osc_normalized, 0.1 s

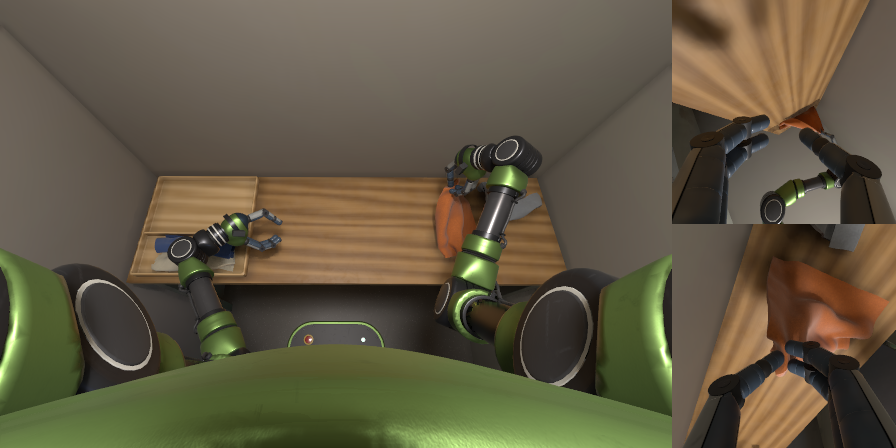R 547 -349 179, 2 3 -100, -85 -53 -4, 1, tips 0 -8 145, 12 10 146, -12 10 146. L 419 175 140, 20 -82 -54, 79 -19 58, 32, tips 0 25 145, 12 -24 147, -12 -24 147. Base. Head 0 66. Camera 93 0 918, 41 0 -91, 0 -100 0

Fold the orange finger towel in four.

[-0.013, 0.025, 0.076, 0.055, -0.041, 0.021, 1.00, 0.000, 0.000, 0.000, 0.000, 0.000, 0.000, 0.000, 0.000, 0.000, 0.000, 0.000, 0.000, 0.000, 0.000, 0.000, 0.49, 0.000, 0.000, 0.000, 0.000, 0.000, 0.000, 0.000, 0.000, 0.000, 0.000, 0.000, 0.000, 0.000, 0.000]
